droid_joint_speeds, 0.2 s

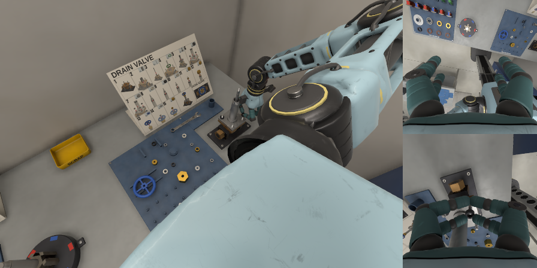R joints 56 106 -101 103 -91 44 23, 240 -551 117, 0 0 -100, -89 46 0, 0, tips 19 -6 109, 19 7 109, -19 12 110, -19 -12 109. L joints 157 42 -120 86 -44 112 -50, 394 240 641, 0 0 -100, 0 -100 0, 100, tips 19 58 131, 19 -58 131, -19 -58 131, -19 58 131. Torso joints 900. Base. Head -52 58. Camera 94 -56 728, 33 -42 -85, -79 -61 0

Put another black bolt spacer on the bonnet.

[-0.04, -0.10, -0.06, -0.09, 0.00, -0.10, 0.01, 1.00, 0.000, 0.000, 0.000, 0.000, 0.000, 0.000, 0.000, 0.000, 0.000, 0.000, 0.000, 0.000, 0.00, 0.01, 0.00, 0.01, 0.00, 0.00, 0.00, 0.11, 0.000, 0.000, 0.000, 0.000, 0.000, 0.000, 0.000, 0.000, 0.000, 0.000, 0.000, 0.000, 0.000, 0.000, 0.000, 0.00, 0.00, 0.00]
